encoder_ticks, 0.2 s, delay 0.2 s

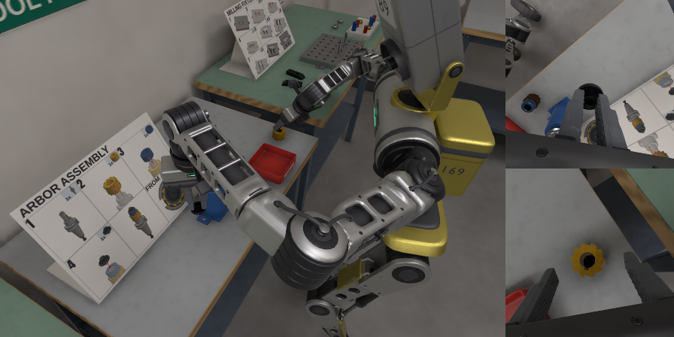R joints 30 67 -52 139 -150 96 96, 360 -303 875, 44 -30 -85, -57 -82 0, 78. L joints 114 54 -98 92 -76 100 152, 460 290 1079, 0 0 -100, 92 39 0, 15. Torso joints 405. Base. Camera 241 727 1642, 16 -70 -70, -97 -23 1
2385,2814,1454,3627,341,3138,3138,78,3339,2663,929,3099,1186,3184,3773,15,405,0,0,2048

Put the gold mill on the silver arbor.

2349,2784,1421,3550,273,3071,3133,72,3340,2663,929,3099,1186,3184,3773,0,405,0,0,2048
